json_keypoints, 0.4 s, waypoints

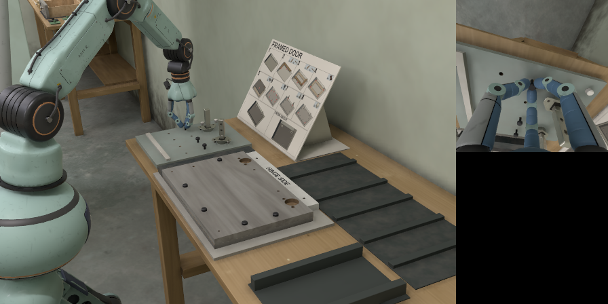R 455 329 24, 0 -1 -100, 97 -26 0, 9, tips 0 -12 146, 11 6 146, -11 6 146. Base. Camera -71 -1340 699, 34 84 -41, 92 -40 -5
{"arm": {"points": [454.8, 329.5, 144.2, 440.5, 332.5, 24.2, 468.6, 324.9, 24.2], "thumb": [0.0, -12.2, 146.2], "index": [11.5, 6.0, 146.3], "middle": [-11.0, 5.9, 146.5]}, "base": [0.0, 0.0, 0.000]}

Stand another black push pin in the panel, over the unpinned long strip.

{"arm": {"points": [454.0, 330.2, 171.0, 444.0, 332.0, 51.0, 463.3, 326.8, 51.0], "thumb": [0.0, -5.4, 142.4], "index": [2.5, 1.3, 141.5], "middle": [-1.9, 1.0, 141.6]}, "base": [0.0, -0.1, 0.000]}
